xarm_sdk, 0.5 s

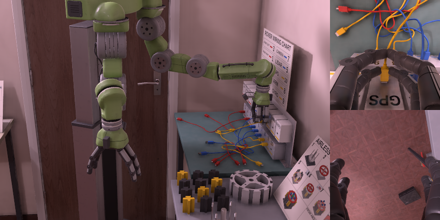R 296 -618 265, 0 0 -100, 100 7 0, 126, tips 18 -74 147, 18 74 147, -18 74 147, -18 -74 147. L 618 219 157, -2 1 -100, -44 90 1, 0, tips 18 7 143, 18 -2 141, -18 -12 145, -18 13 145. Base. Camera 847 -1629 918, -33 87 -37, 93 36 1
right.set_servo_cartesian([296.2, -617.9, 264.7, -179.9, -0.2, 94.0])
right.set_gripper_position(850)
right.move_thumb(18.4, -73.8, 146.7)
right.move_index(18.4, 73.7, 146.7)
right.move_middle(-18.4, 73.7, 146.7)
right.move_ring(-18.4, -73.7, 146.7)
left.set_servo_cartesian([618.3, 219.3, 156.7, 179.2, -0.9, -153.6])
left.set_gripper_position(0)
left.move_thumb(18.4, 7.3, 142.6)
left.move_index(18.4, -1.6, 140.8)
left.move_middle(-18.4, -12.4, 144.9)
left.move_ring(-18.4, 12.7, 145.3)
base.move(0.0, 0.0, 0.0)

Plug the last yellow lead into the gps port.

right.set_servo_cartesian([296.4, -617.8, 264.7, -180.0, -0.1, 94.0])
left.set_servo_cartesian([625.5, 222.9, 157.2, 179.3, -0.8, -153.6])
left.move_thumb(18.4, -12.3, 131.1)
left.move_index(18.4, 23.7, 123.1)
left.move_middle(-18.4, 26.8, 119.5)
left.move_ring(-18.4, -27.0, 119.6)
base.move(-0.1, 0.0, 0.0)
